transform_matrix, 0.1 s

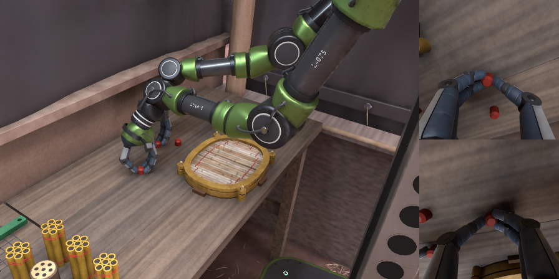R 628 41 20, 0 0 -100, -25 -97 0, 11, tips 0 -14 144, 12 14 146, -12 15 146. L 595 186 20, 0 0 -100, 61 79 0, 11, tips 0 14 144, 12 -14 146, -12 -15 146. Base. Camera 63 909 675, 34 -78 -53, -90 -43 5
right matrix: 0.968 -0.250 0.002 0.628 -0.250 -0.968 -0.004 0.041 0.003 0.004 -1.000 0.020; gripper: 0.011; thumb: 0.000 -0.014 0.144; index: 0.012 0.014 0.146; middle: -0.012 0.015 0.146
left matrix: -0.791 0.612 -0.003 0.595 0.612 0.791 0.001 0.186 0.003 -0.001 -1.000 0.020; gripper: 0.011; thumb: 0.000 0.014 0.144; index: 0.012 -0.014 0.146; middle: -0.012 -0.015 0.146
base: 0.000 0.000 0.000

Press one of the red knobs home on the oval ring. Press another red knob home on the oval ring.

right matrix: 0.968 -0.250 0.001 0.627 -0.250 -0.968 -0.004 0.041 0.002 0.004 -1.000 0.032; gripper: 0.000; thumb: 0.000 0.000 0.138; index: 0.012 0.002 0.140; middle: -0.012 0.000 0.140
left matrix: -0.791 0.612 -0.003 0.595 0.612 0.791 0.001 0.186 0.003 0.000 -1.000 0.030; gripper: 0.000; thumb: 0.000 -0.001 0.137; index: 0.012 -0.002 0.141; middle: -0.012 -0.002 0.141
